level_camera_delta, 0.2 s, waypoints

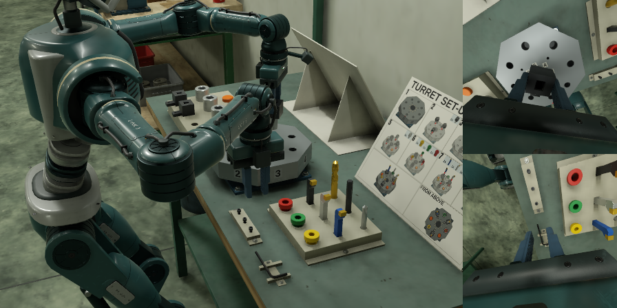R 27 648 1039, 0 100 0, 94 0 33, 26. L 88 607 1391, -1 100 0, -31 -1 -95, 44. Base. Camera 798, -2 47 88, 100 4 0

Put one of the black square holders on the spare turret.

R500499500500500500500 L535511469500511499489 B500500500
